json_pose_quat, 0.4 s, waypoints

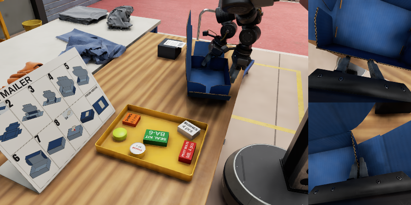R 499 -151 40, 46 3 -89, 5 -100 0, 3. L 368 8 61, 17 1 -99, 5 -100 0, 50. Base. Camera 526 1025 635, 16 -78 -60, -98 -20 0
{"right": {"position": [0.499, -0.151, 0.040], "rotation": [0.008, -0.971, -0.025, -0.239], "gripper": 0.003}, "left": {"position": [0.368, 0.008, 0.061], "rotation": [0.003, -0.996, -0.026, -0.087], "gripper": 0.050}, "base": [0.000, 0.000, 0.000]}

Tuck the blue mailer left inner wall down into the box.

{"right": {"position": [0.498, -0.153, 0.028], "rotation": [0.008, -0.964, -0.026, -0.266], "gripper": 0.005}, "left": {"position": [0.347, 0.021, 0.064]}}
